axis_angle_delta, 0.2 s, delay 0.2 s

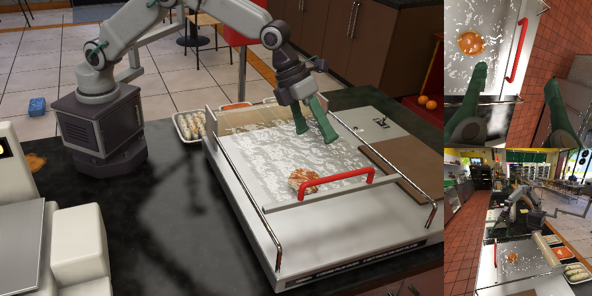R 629 -25 283, 49 -2 -87, 65 -66 38, 100. Camera 750 -704 707, -37 73 -58, 89 45 0

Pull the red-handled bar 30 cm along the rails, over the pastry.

done
